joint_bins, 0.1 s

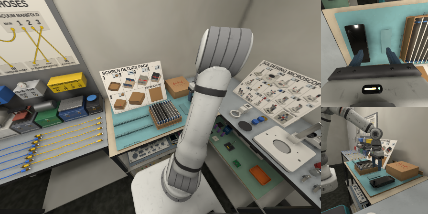R joints 41 18 107 1 56 -42, 425 -317 114, 0 2 -100, 0 100 2, 69. Torso joints 380. Base. Head -23 46. Camera -3 119 612, 64 -27 -72, -39 -92 0

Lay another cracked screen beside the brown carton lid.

132 133 123 128 128 124 180 128 128 128 128 128 128
